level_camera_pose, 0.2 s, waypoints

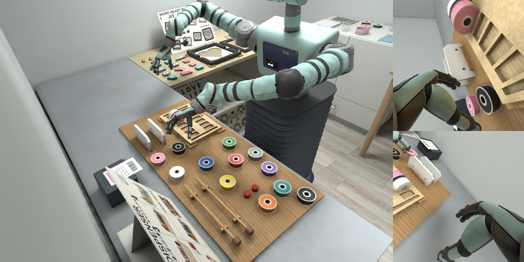R -189 523 1152, 0 100 0, -80 0 -60, 68, tips 13 -1 105, 20 80 105, 6 79 105. L -106 623 776, -28 71 -65, 92 0 -39, 76, tips 13 6 104, 20 -81 105, 5 -85 105. Base. Camera 704, -4 62 78, 100 6 0
R453631538500600500420500440068t500500500i500500500m500500500 L474656444472571435592500461076t500500500i500500500m500500500 B500500500

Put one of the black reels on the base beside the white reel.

Rm500501500 L473663442472571435592500460069t500497500i500501500m500504500
